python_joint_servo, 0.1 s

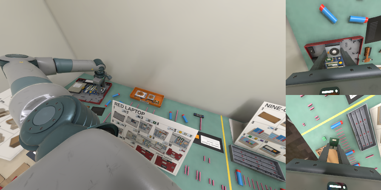R joints 99 78 -119 131 -102 74 -18, 403 -412 94, 0 0 -100, 95 -31 0, 32. L joints 98 97 -121 103 -110 77 -51, 334 720 51, -12 24 -96, -89 -46 -1, 59. Torso joints 735. Base. Head 40 49. Camera 113 52 658, 50 43 -75, 64 -76 0
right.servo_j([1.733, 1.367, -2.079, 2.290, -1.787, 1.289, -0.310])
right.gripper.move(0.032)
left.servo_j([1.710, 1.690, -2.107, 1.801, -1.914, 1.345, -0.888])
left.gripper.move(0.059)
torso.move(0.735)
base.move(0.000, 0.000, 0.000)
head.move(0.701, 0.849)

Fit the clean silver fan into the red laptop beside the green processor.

right.gripper.move(0.000)
left.servo_j([1.707, 1.689, -2.110, 1.798, -1.916, 1.339, -0.888])
left.gripper.move(0.049)
